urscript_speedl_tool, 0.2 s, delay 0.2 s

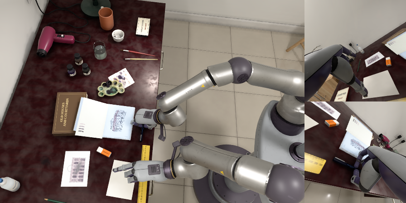R 31 1127 443, 0 100 7, -95 -2 32, 0, tips 17 40 114, 24 59 115, 6 32 79, -11 28 70. L -12 973 194, -46 89 -4, 88 47 8, 72, tips 17 13 135, 28 -115 137, 6 -37 99, -11 -31 89. Camera 1121, 6 89 45, 100 -7 0

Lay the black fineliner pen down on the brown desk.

speedl(in_tool([0.000, 0.000, 0.000, 0.00, 0.00, 0.00]), a=5) # right
rq_move(255) # right
set_thumb([-0.006, -0.013, 0.003]) # right
set_index([0.000, 0.012, -0.007]) # right
set_middle([0.000, 0.000, 0.000]) # right
set_ring([0.000, 0.000, 0.000]) # right
speedl(in_tool([0.000, 0.000, 0.000, 0.00, 0.00, 0.00]), a=5) # left
rq_move(82) # left
set_thumb([0.000, 0.000, 0.000]) # left
set_index([0.000, 0.000, 0.000]) # left
set_middle([0.000, 0.000, 0.000]) # left
set_ring([0.000, 0.000, 0.000]) # left
